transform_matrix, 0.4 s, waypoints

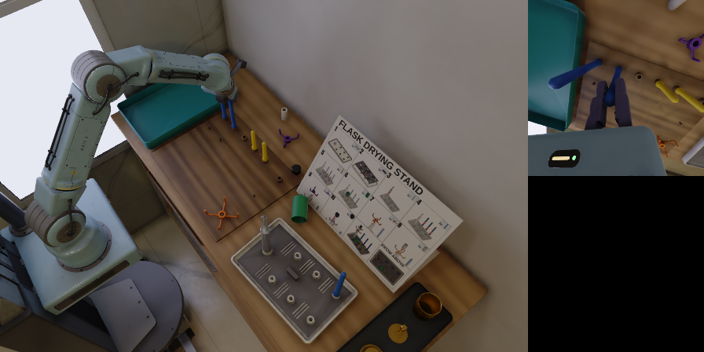R 682 89 164, 32 20 -93, 50 -87 -1, 12. Base. Camera 246 -743 1145, 29 45 -84, 80 -60 -5
matrix: 0.807 0.499 0.316 0.682 0.459 -0.867 0.196 0.089 0.371 -0.013 -0.928 0.164; gripper: 0.012
base: 0.000 0.000 0.000

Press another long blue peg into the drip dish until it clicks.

matrix: 0.807 0.499 0.316 0.682 0.459 -0.867 0.196 0.089 0.371 -0.013 -0.928 0.185; gripper: 0.000
